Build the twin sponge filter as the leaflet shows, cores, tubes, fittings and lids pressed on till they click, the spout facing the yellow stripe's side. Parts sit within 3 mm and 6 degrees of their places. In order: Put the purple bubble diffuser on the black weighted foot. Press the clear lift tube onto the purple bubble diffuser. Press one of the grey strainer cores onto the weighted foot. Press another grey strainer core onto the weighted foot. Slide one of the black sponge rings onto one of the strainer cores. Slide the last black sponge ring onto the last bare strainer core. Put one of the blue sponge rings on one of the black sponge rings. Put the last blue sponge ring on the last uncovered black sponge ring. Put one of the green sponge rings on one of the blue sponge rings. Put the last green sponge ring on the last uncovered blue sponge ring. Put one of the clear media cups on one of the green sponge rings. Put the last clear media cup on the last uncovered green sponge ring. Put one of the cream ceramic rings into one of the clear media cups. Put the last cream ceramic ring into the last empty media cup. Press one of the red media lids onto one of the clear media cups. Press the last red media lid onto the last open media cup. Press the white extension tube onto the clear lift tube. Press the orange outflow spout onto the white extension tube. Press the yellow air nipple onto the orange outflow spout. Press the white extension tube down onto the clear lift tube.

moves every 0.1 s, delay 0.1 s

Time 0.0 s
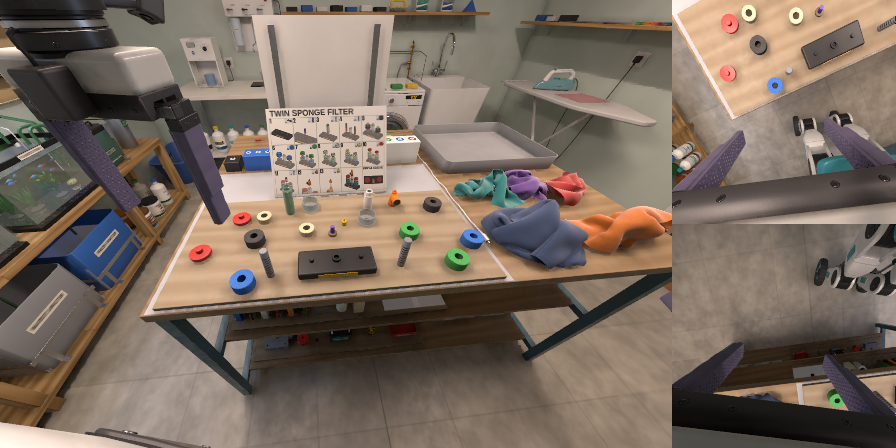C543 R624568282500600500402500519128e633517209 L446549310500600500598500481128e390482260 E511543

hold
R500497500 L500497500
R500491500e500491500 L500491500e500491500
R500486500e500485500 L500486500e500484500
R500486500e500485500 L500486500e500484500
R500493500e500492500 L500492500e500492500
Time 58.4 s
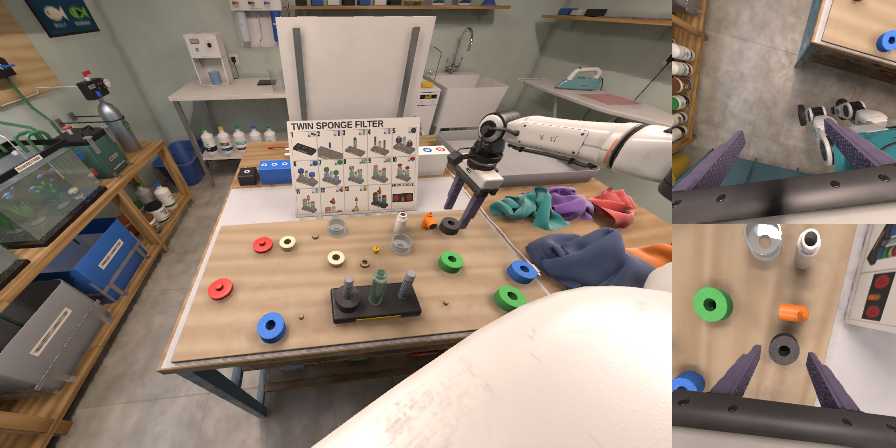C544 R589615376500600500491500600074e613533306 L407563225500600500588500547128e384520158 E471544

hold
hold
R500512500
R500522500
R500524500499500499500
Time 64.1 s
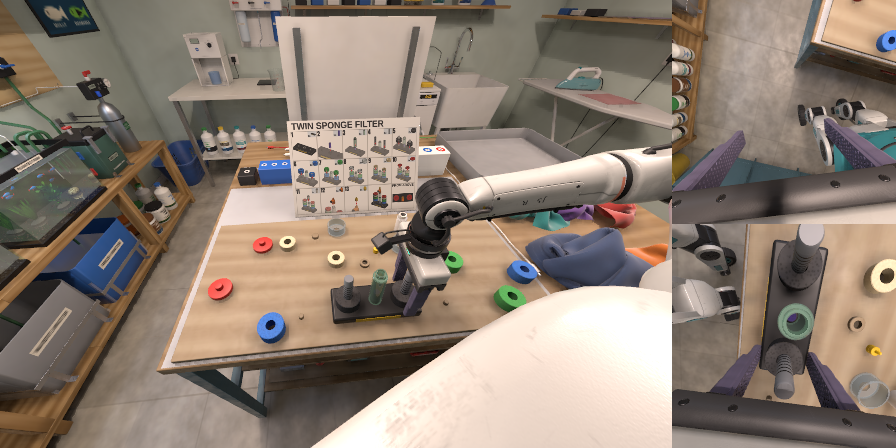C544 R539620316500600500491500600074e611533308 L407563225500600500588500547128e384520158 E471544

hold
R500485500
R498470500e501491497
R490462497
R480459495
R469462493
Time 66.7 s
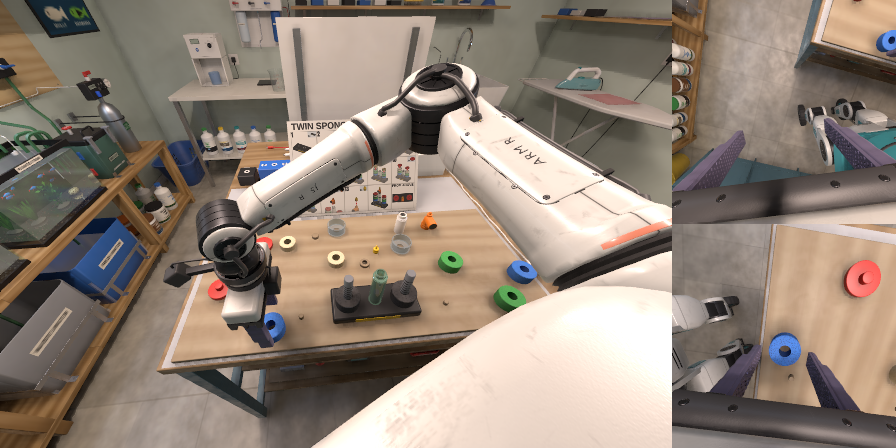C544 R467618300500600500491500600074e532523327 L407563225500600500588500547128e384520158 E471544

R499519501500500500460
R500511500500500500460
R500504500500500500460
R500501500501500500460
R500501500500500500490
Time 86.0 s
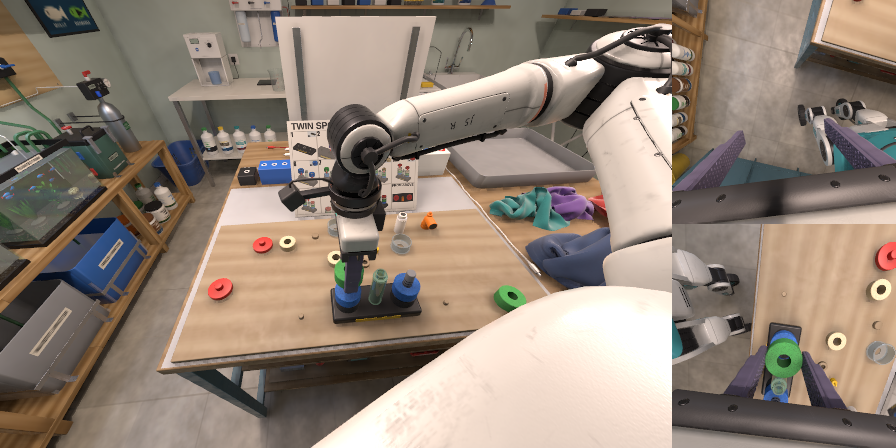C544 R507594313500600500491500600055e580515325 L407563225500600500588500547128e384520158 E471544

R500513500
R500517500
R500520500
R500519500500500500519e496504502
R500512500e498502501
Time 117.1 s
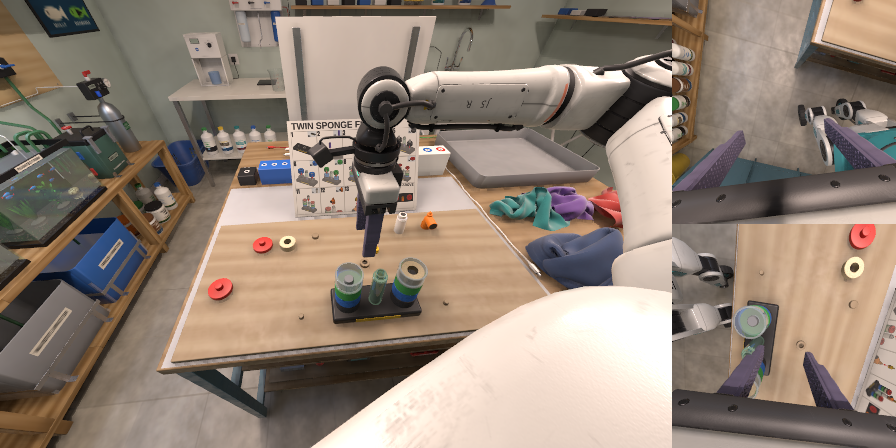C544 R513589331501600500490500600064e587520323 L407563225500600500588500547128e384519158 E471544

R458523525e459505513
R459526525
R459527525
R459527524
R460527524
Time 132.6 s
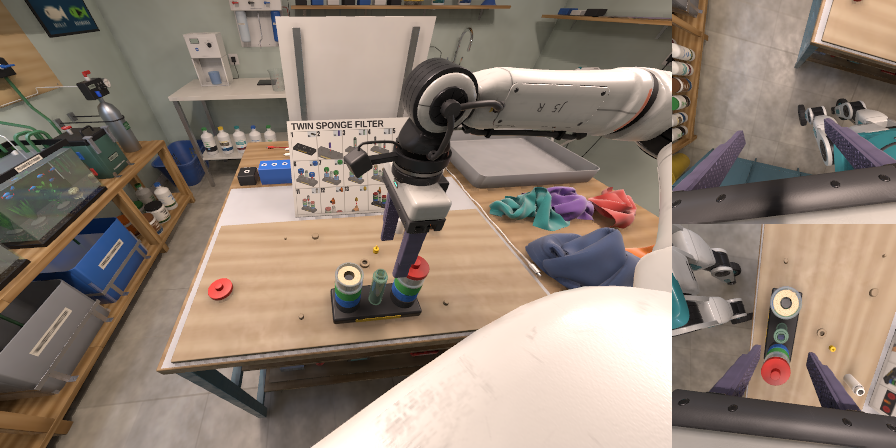C544 R527584317500600500490500600074e599520316 L407563225500600500588500547128e384519158 E471544

R445509504
R445510504
R446511504e447496512
R447515504
R448519504
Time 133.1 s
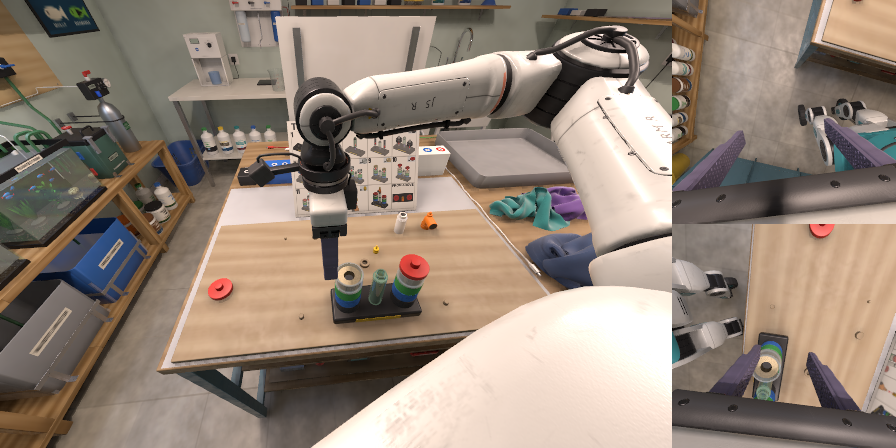C544 R494590319501600499490501600074e568516328 L407563225500600500588500547128e384520158 E471544

R449521504
R449521504
R449521504
R449522504
R450522505
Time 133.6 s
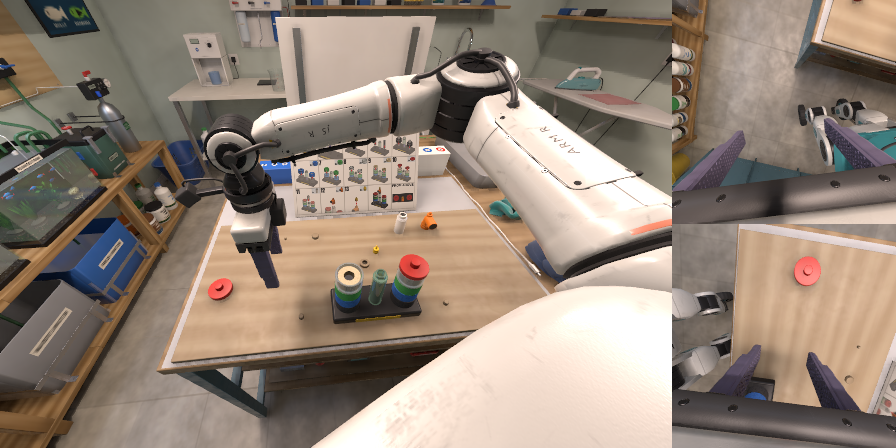C544 R466600321501600499490501600074e539521329 L407564225500600500588500547128e384520158 E471544

R450521505
R449521504
R451521504
R460518504
R471513504
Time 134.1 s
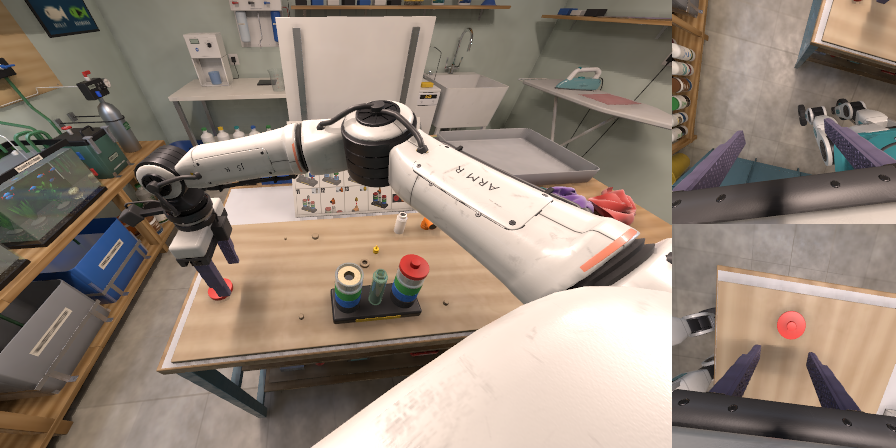C544 R440611323501600499490501600074e511532318 L407563225500600500588500547128e384520158 E471544

R485507503
hold
R500501502
hold
R500502501
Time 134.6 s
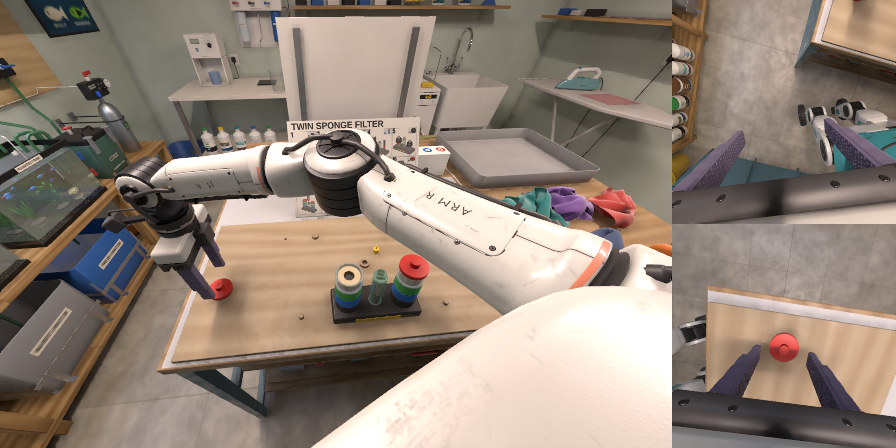C544 R430615324500600500490500600074e503536311 L407563225500600500588500547128e384520158 E471544

R500512500
R500522500500501500500
R499523500
R500519500501500500460
R500512500501500500460
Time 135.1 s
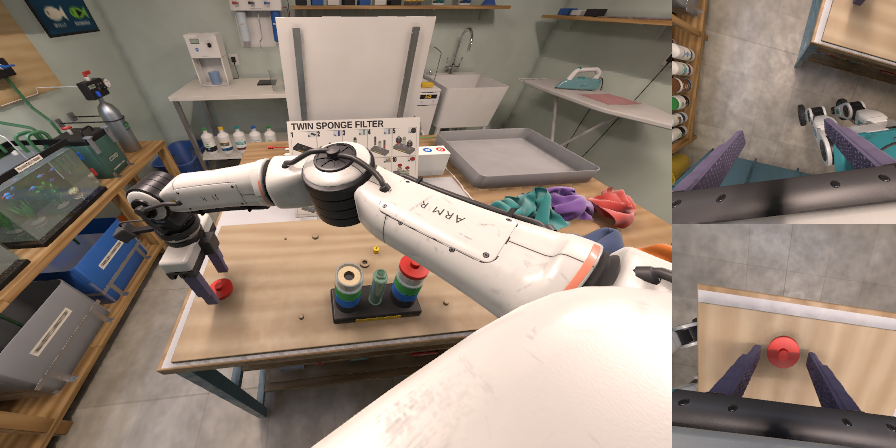C544 R430622324500600500491500600074e502541310 L407564225500600500588500547128e384520158 E471544

R500505500500500500460
R500501500
R500500500500500500460
R500500500500500500490
R500500500500500500490
R500500500500500500490
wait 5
R502486500
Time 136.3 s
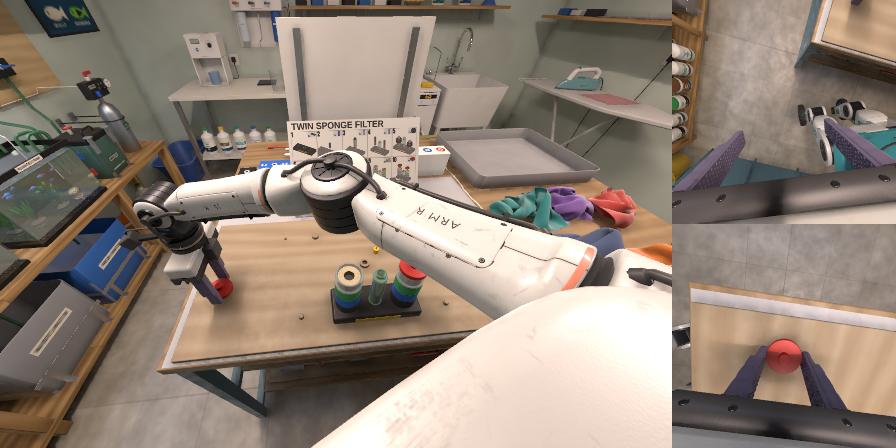C544 R430626324500600500491500600054e502542310 L407564225500600500588500547128e384520158 E471544

R506472499
R521469497
R537472495e539472529
R545474494499500500500e545472528
R547476493
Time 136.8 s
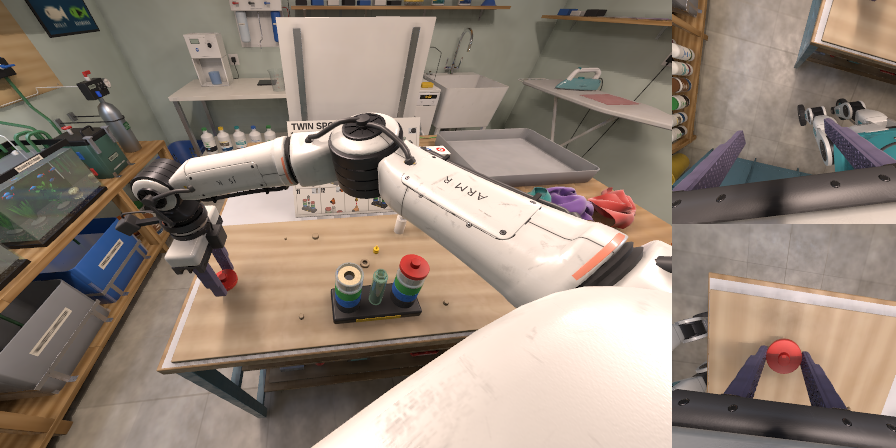C544 R439614323499600501491499600054e513532319 L407563226500600500588500547128e384520158 E471544

R547477493
R547478494
R547478494
R548477493
R548477493
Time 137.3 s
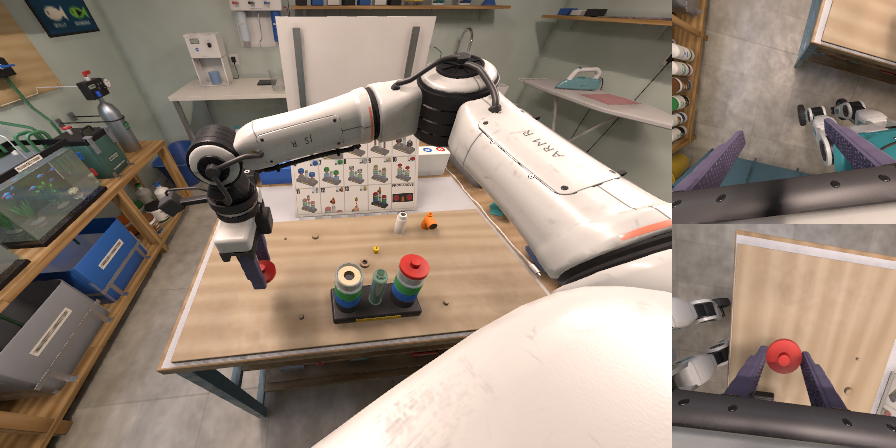C544 R464601319499600501491499600054e539521328 L407563226500600500588500547128e384520158 E471544

R547478494
R548479494
R548481493e546489494
R550485493
R548491493
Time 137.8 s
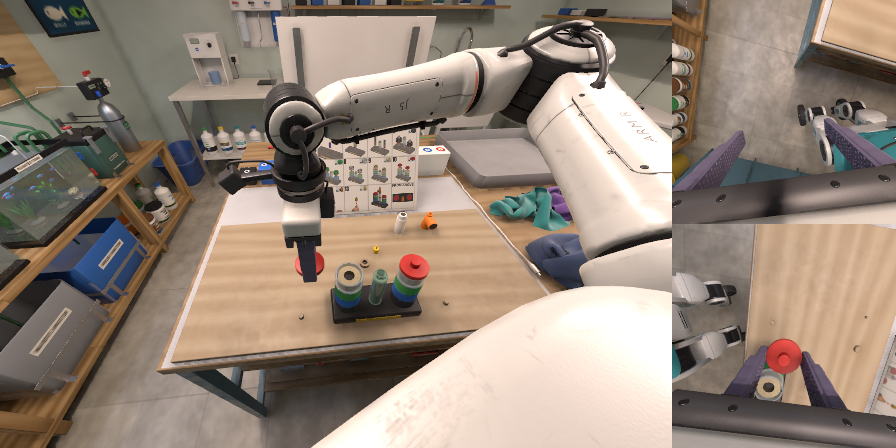C544 R491588315499600501491499600054e565514328 L407563225500600500588500547128e384520158 E471544

R536503496
R521512498
R509510499
hold
hold
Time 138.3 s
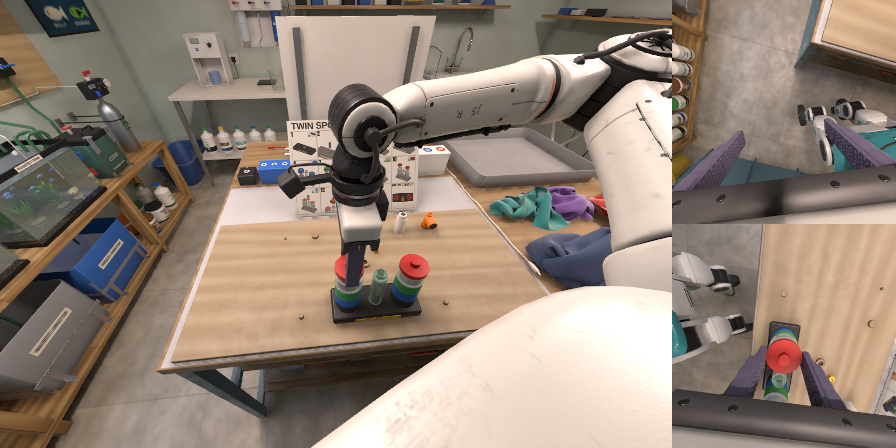C544 R507589313500600500491500600054e581516325 L407563225500600500588500547128e384519158 E471544

R500503500
R500506500
R500506500
R500505500
R500506500
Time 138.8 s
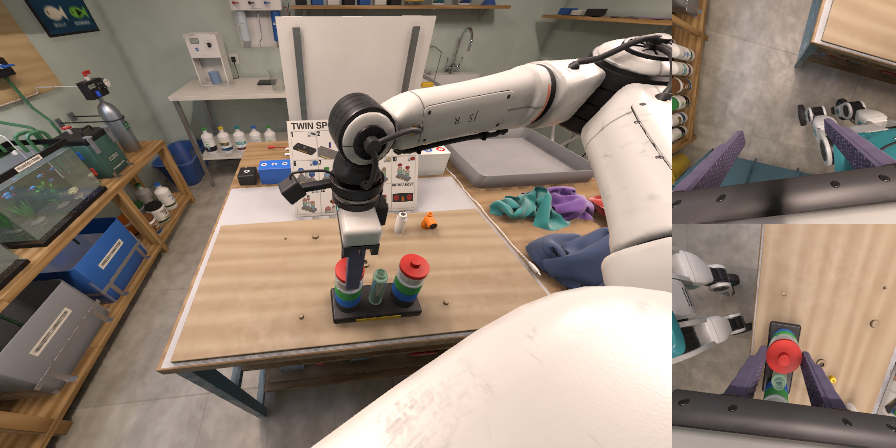C544 R507592313500600500491500600054e581517325 L407563225500600500588500547128e384519158 E471544

R500507500
R500506500
hold
hold
R501506500500500500520
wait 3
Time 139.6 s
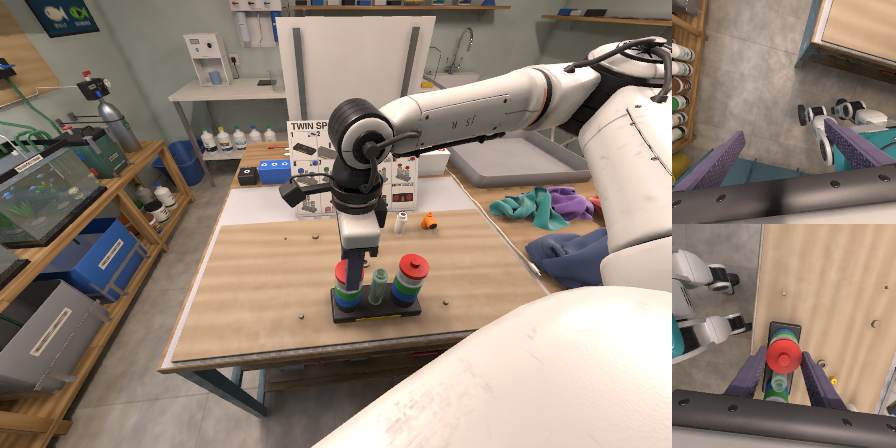C544 R507593313500600500491500600054e581518325 L407563226500600500588500547128e384520158 E471544

hold
hold
hold
hold
hold
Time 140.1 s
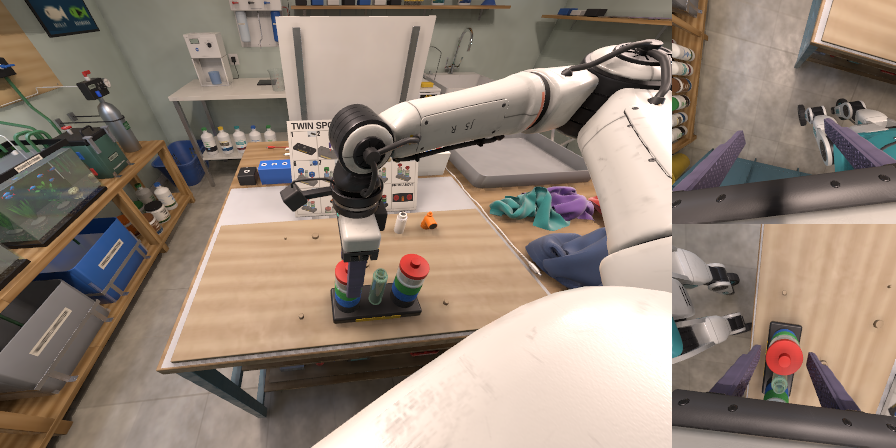C544 R507594313500600500491500600074e581519325 L407563225500600500588500547128e384519158 E471544

R499486500
R501473502500500500474
R507470510
R514477519
R520493530e523502491
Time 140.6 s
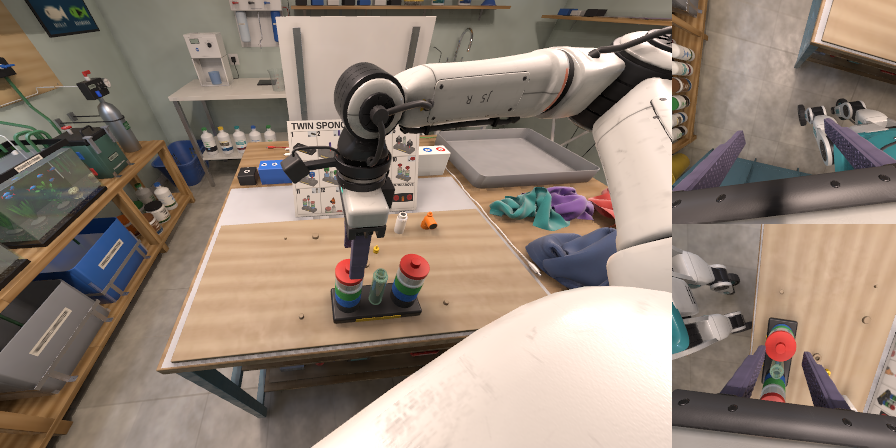C544 R509583316500600500491500600050e583516324 L407563226500600500588500547128e384519158 E471544

R525509537
R527515540
R527516540
R527516540
R527516539
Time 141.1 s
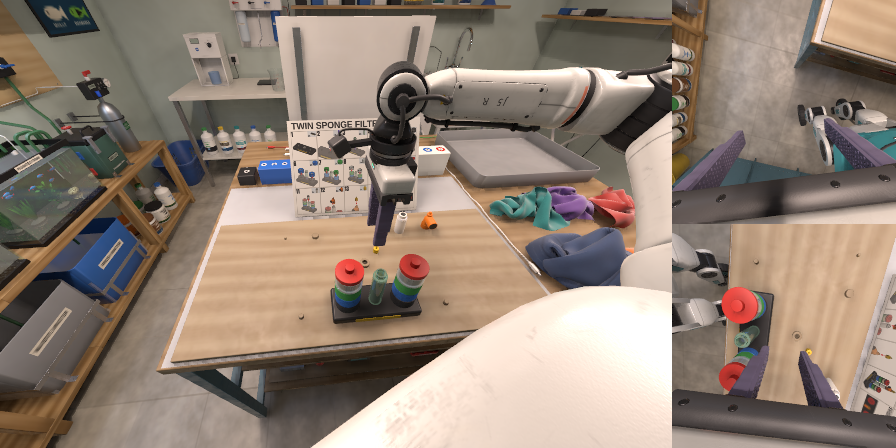C544 R523589336500600499491501600048e595521319 L407563225500600500588500547128e384519158 E471544

R527516539
R527516540
R527516540e505503497
R526516540
R526515540
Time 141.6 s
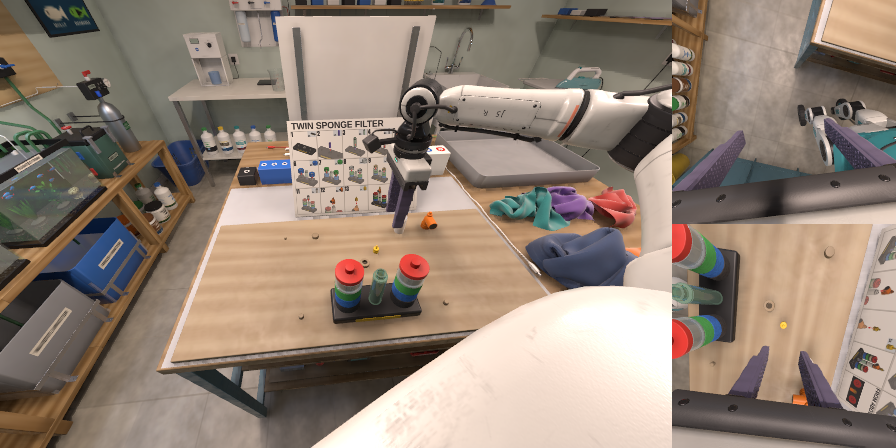C544 R539598359500600499491501600048e601527316 L407563226500600500588500547128e384520158 E471544

R525515538
R520512531
R514508522
R507504511
hold
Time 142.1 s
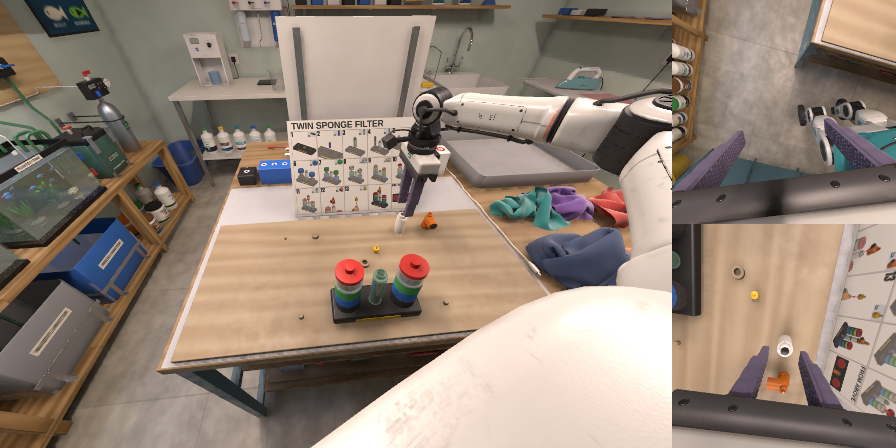C544 R550604374500600499491501600048e599529318 L407563225500600500588500547128e384520158 E471544

R499499501
hold
R500502500
R500516499
R500529499
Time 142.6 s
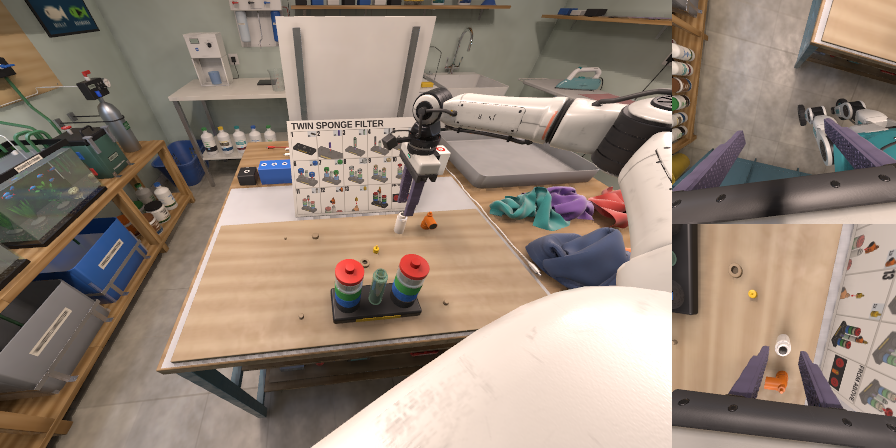C544 R550605375500600500491500600048e599529318 L407563226500600500588500547128e384519158 E471544

R499532499
R499527499500500500460
R500516499500500500460
R500506500501500501460
hold
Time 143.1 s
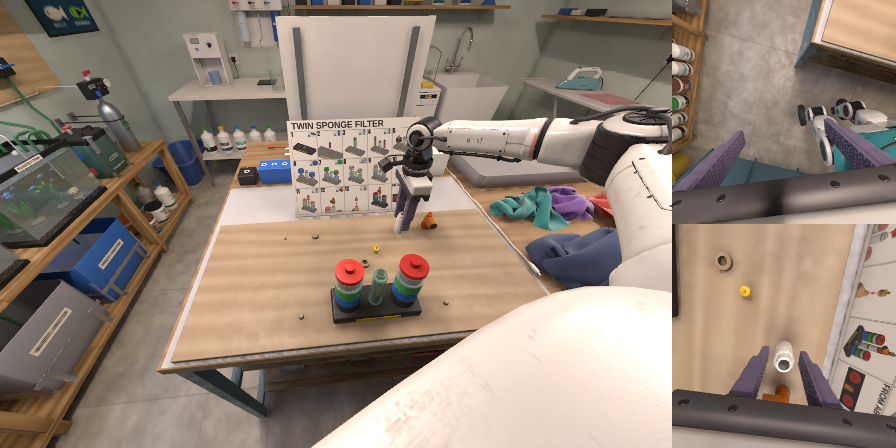C544 R550618375500600500491500600048e597533319 L407563225500600500588500547128e384519158 E471544

R500500500500500500460
R500500500500500500490
R500500500500500500490
R500500500500500500490
R500500500
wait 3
R500485500
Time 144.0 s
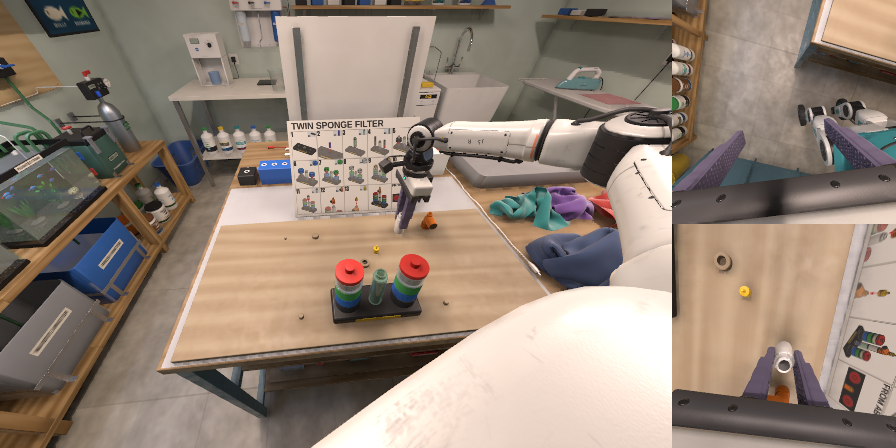C544 R550619375500600500491500600029e598534319 L407563225500600500588500547128e384519158 E471544

R499471497
R493466484e508489494
R487468470e510488492
R483473461
R482477456
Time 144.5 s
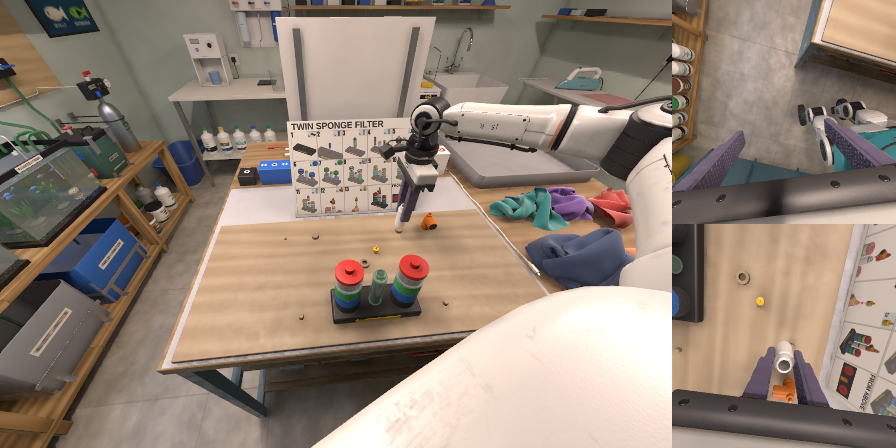C544 R547605368499600501491499600029e602530316 L407564225500600500588500547128e384520158 E471544

R481478456
R480479456
R480479455
R480478455
R480479455
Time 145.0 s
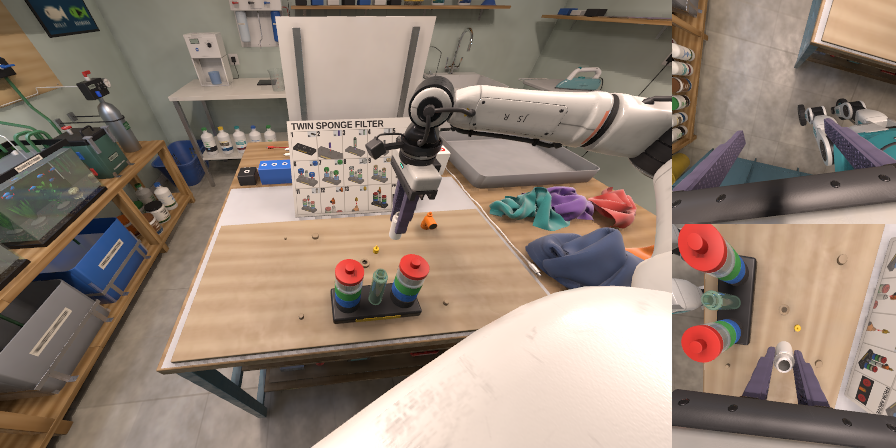C544 R536593344500600502491498600029e605527313 L407563225500600500588500547128e384520158 E471544

R480480455e491485504
R480480455e487484506
R481483457498500500500e486486507
R486497467
R491509480
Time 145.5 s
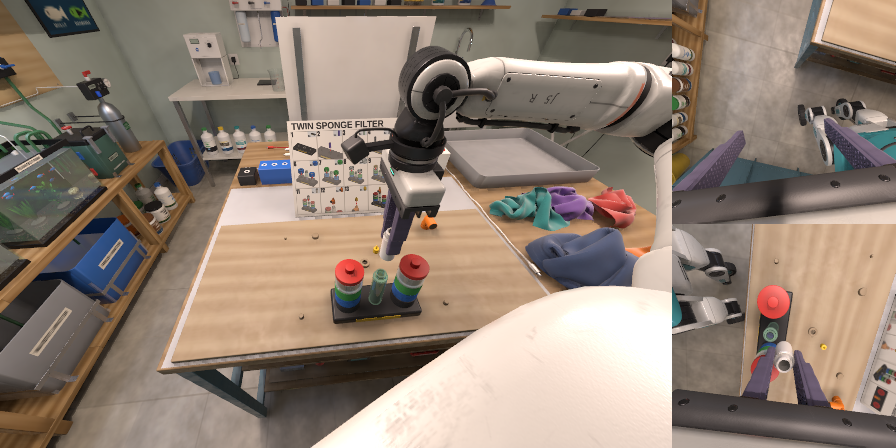C544 R525582320500600501491499600029e600520315 L407563225500600500588500547128e384519158 E471544

R495508491
R498503497
hold
hold
hold
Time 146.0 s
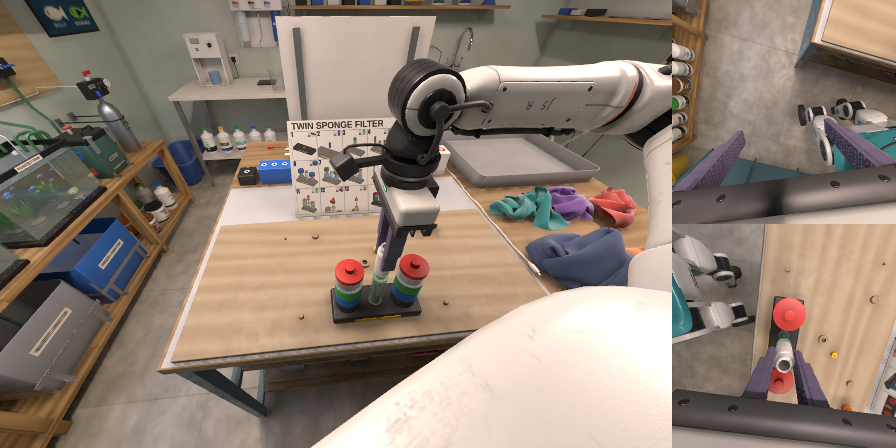C544 R523584314500600500491500600029e598520317 L407563225500600500588500547128e384519158 E471544

R500503500
R500505500
R500506500
R500505500
R500506500
R500506500
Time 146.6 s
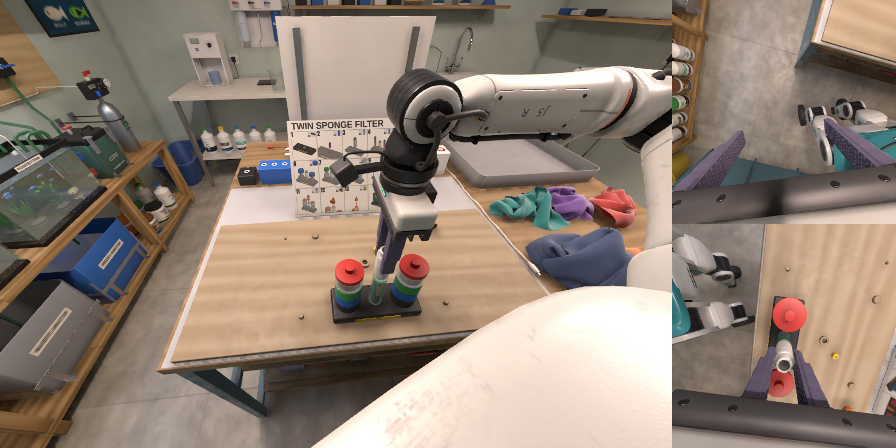C544 R523586314500600500491500600029e598520317 L407563225500600500588500547128e384519158 E471544

R500504500
hold
hold
hold
R500504500
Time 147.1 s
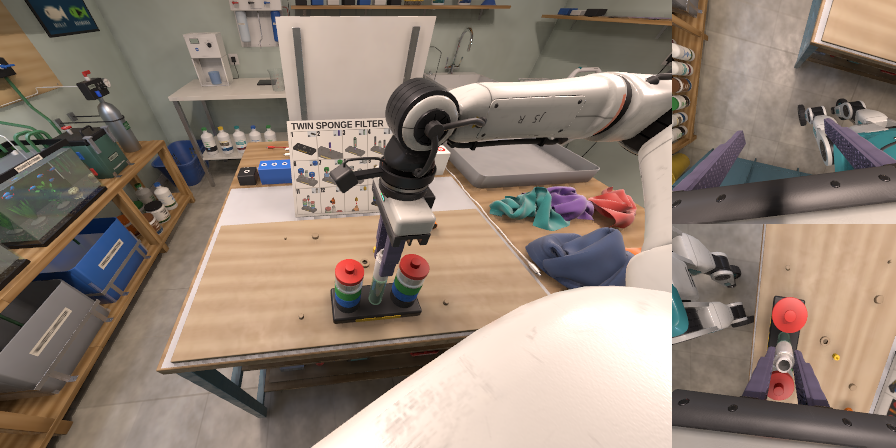C544 R523588314500600500491500600029e598521317 L407563225500600500588500547128e384519158 E471544

R500507500
R500507500
R500506500500500500519
hold
hold
hold
